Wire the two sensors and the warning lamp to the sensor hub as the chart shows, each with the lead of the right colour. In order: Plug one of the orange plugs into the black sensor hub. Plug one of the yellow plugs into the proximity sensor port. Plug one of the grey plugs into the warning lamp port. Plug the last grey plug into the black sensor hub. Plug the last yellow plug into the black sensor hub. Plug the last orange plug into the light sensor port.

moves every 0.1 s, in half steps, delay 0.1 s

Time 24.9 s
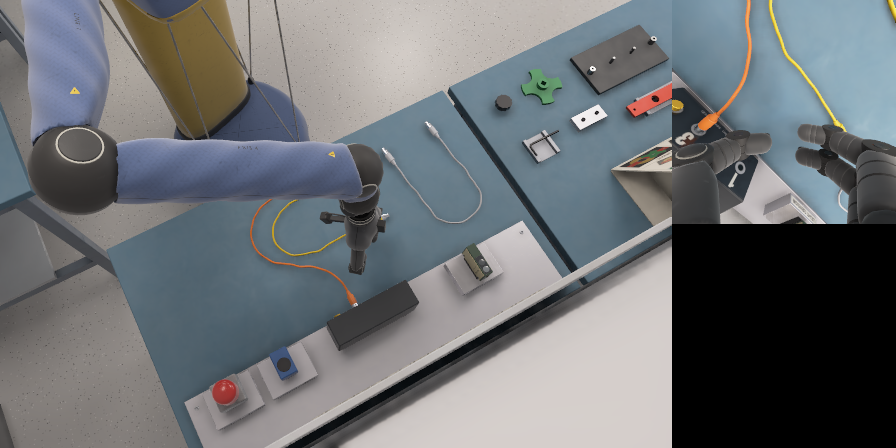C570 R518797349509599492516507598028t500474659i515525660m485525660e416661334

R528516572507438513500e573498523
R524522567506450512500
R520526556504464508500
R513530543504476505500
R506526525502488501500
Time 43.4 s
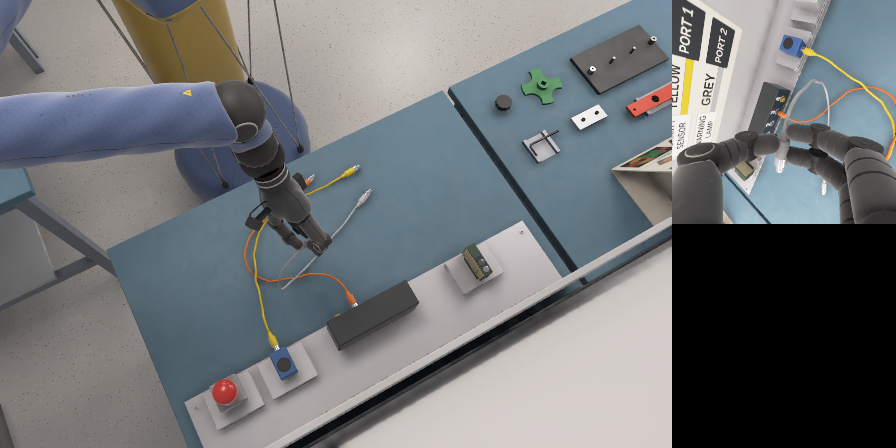C570 R485753333530588463437547562006t500484658i515512660m485513660e365642334

R416488445511554486500e415522513
R416490445509554485500e415522515
R416490448509556485500e417524517
R415490447508556483500e415532518
R414490444508554483500e419536521
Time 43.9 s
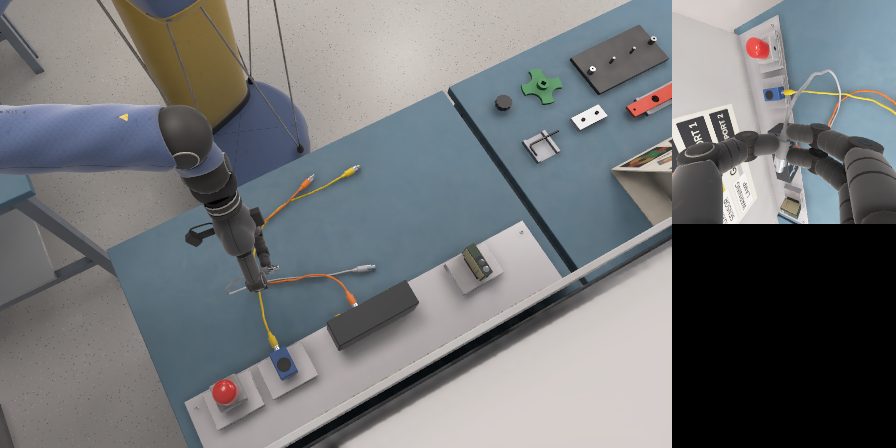C570 R463751318523588458483546587006t500484658i515512660m485513660e342648338

R413494446508554483500e422536523
R413502446505554484500e426538524
R413510446505552484500e429538526
R416526445503550482500e434538527
R423546449503550482500
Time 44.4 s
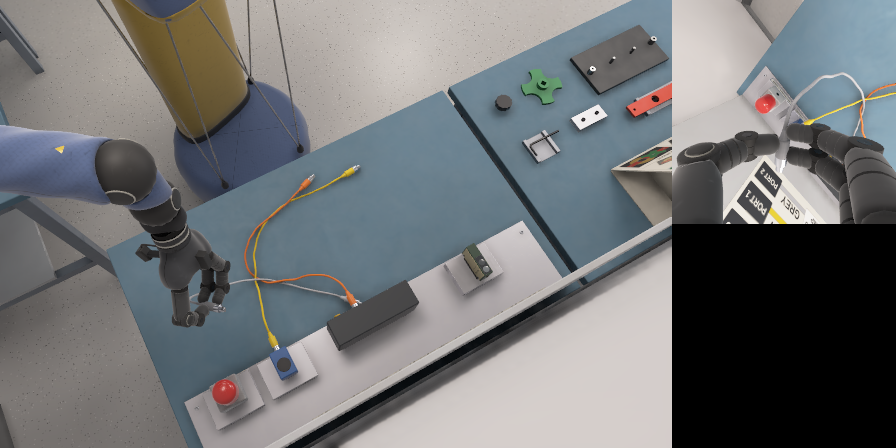C570 R439752302516588455534538586006t500484658i515512660m485513660e322657344

R439572461505548481500
R459592471506546482500
R481598485520542487500
R501596496536538492500e551500473
R512586501548532499500e575486465
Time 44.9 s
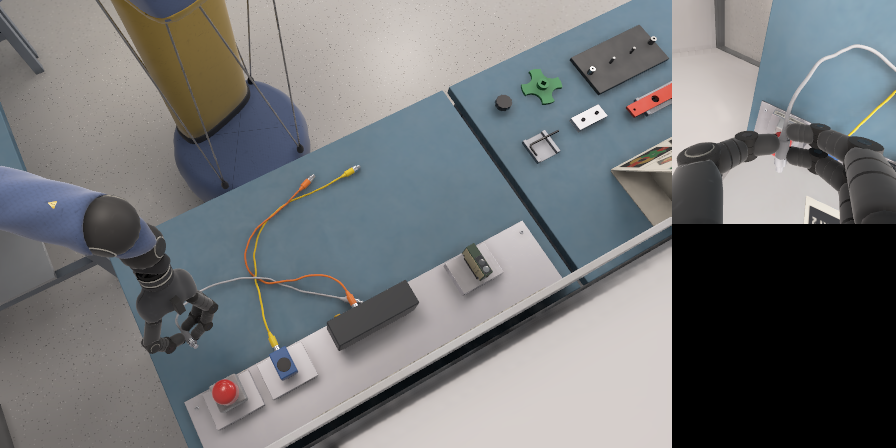C570 R428775294510591460571521567006t500484658i515512660m485513660e316665346

R514574501550526503500
R512568501545522507500
R511564499538520506500
R514562495525514504500
R516556489510510503500e549536482
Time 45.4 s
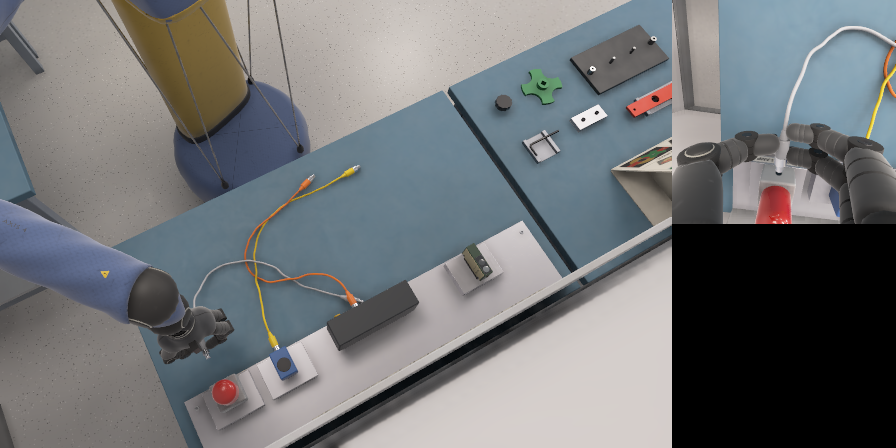C570 R430796294501600497585501552006t500484658i515511660m485513660e337664337

R516540482
R517522478500502500500
R516504479
R510500487
hold
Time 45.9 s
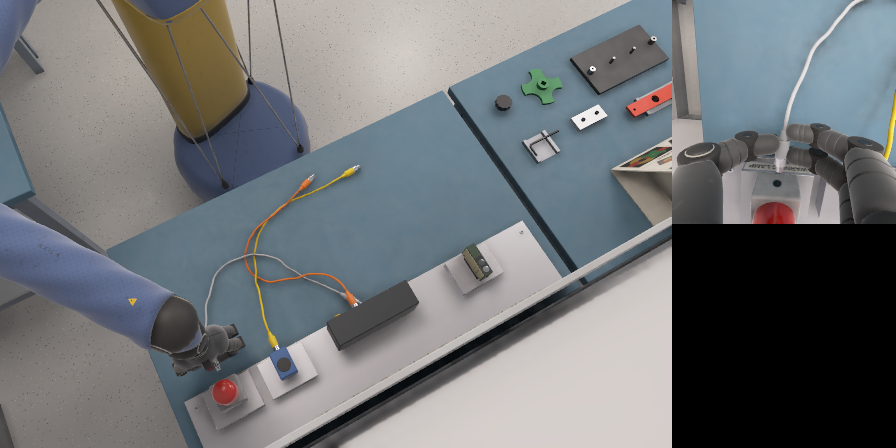C570 R435804288500600501587500550006t500484658i515512660m485513660e348669334

R500496500
hold
hold
hold
R503494492498496499500
R505492481498494499500
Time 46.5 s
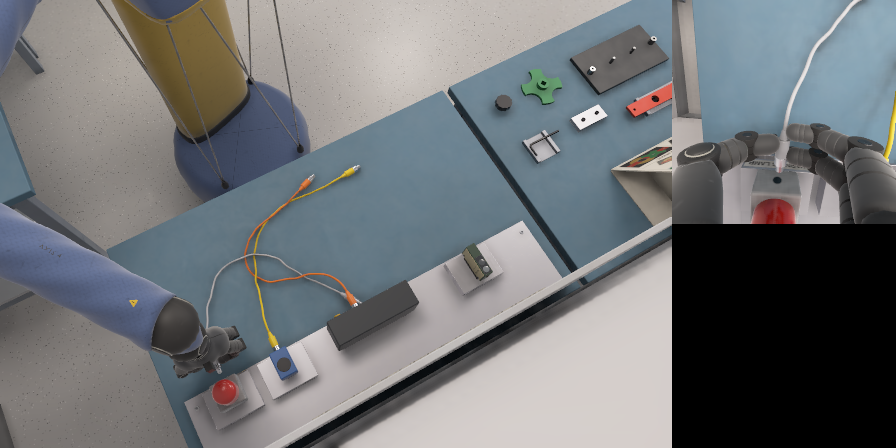C570 R435804288500600500587500550006t500484658i515512660m485513660e348669333

R506496482500496500500
R507500488
R506500492
R505498494
R506494489
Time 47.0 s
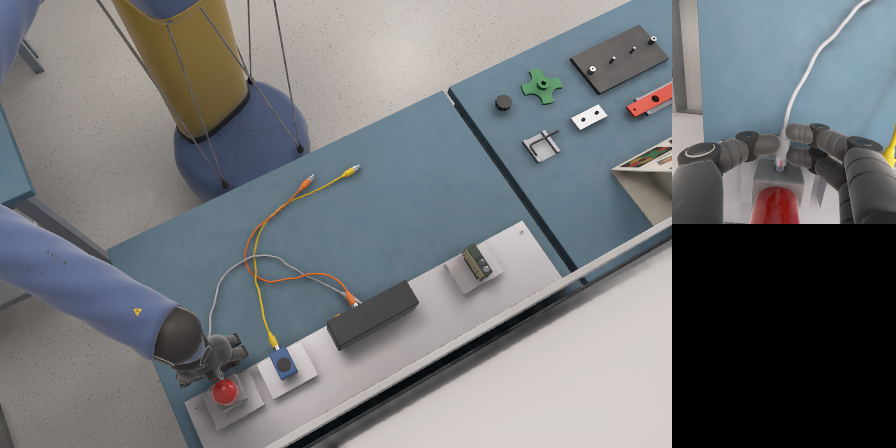C570 R437805283500600500585500552005t500484657i515511660m485513660e351670333

R508494486
R509494485t500516491i500488493m500484492
R509496485
R507496488
R506496492
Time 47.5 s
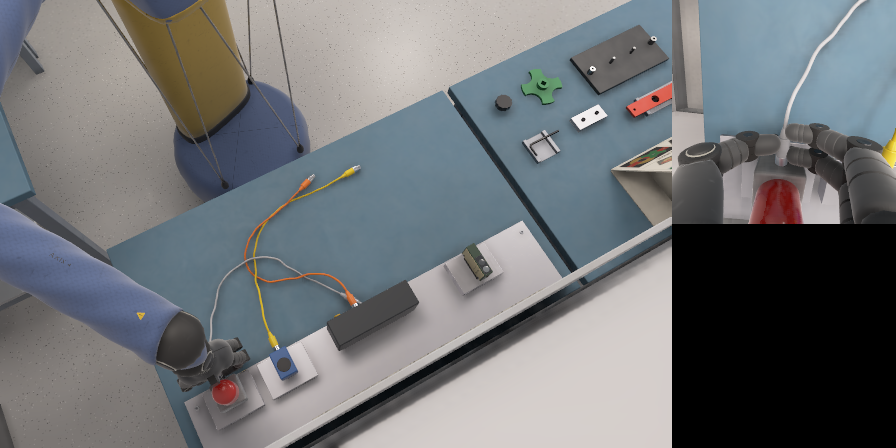C570 R437804281500600500585500552005t500485658i515511659m485514660e354670332

R502498497
R499498504
R498498506
hold
hold
